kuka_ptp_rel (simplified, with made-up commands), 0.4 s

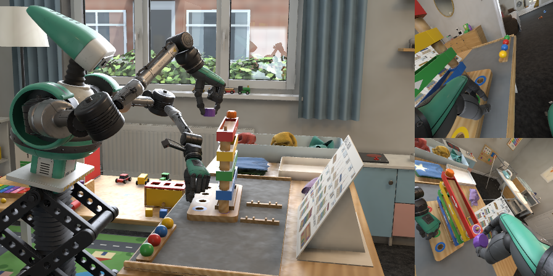R joints 106 40 -60 100 83 -89 24, 521 -96 357, 0 0 -100, 82 57 0, 14, tips 14 26 124, 15 64 125, 7 45 63, -10 43 56, -22 42 51. L joints 92 56 -103 115 92 -28 -3, 438 34 38, -11 -24 -96, -54 83 -14, 0, tips 15 -36 125, 16 -58 126, 6 -44 74, -10 -41 66, -21 -39 60. Torso joints 188. Base. Camera 731 -1541 549, -15 97 -19, 99 15 1

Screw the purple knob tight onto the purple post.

R: PTP_REL {A1 0.01, A2 0.10, A3 0.05, A4 0.15, A5 0.04, A6 -0.02, A7 0.05}
R: GRIP(0.3)
L: PTP_REL {A1 -0.43, A2 1.46, A3 0.20, A4 0.05, A5 0.27, A6 0.69, A7 1.15}
L: GRIP(5.4)
L: SET_index({index_x 0.0, index_y 1.0, index_z 0.2})
